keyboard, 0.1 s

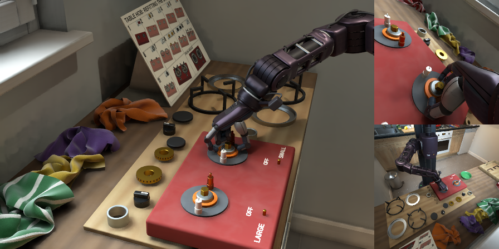R 94 523 804, 4 98 -17, -100 3 -5, 26, tips 14 13 91, 13 66 91, 5 38 53, -8 36 47, -18 35 43. Base. Camera 586, 0 49 87, 100 0 0

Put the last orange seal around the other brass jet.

> x15 thumb 1 -1 0
